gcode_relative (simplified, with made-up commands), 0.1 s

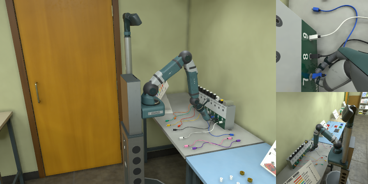R 581 -8 54, 83 41 -39, -10 -58 -81, 0, tips 14 37 123, 23 56 125, 7 45 62. Base. Camera -424 -1480 812, 24 92 -30, 96 -26 -3

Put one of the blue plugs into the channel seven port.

G91 G1 X1.7 Y0.3 Z0.4
M100 (thumb) 0.8 3.5 -2.3
M100 (index) 1.0 -4.2 -2.8
